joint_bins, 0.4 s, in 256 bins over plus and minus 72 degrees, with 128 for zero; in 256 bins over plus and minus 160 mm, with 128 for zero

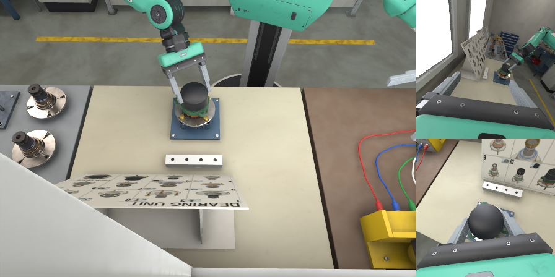R joints 117 53 -122 136 -115 40 48, 487 -120 132, 42 47 -78, 74 -68 0, 74. L joints 14 66 12 118 -55 62 -36, 501 320 306, 40 -89 -24, -91 -41 3, 110. Torso joints 605. Camera 891 64 717, -43 -15 -89, -34 94 0

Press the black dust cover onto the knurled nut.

129 128 128 128 129 128 127 147 128 128 128 128 128 128 128 255 128
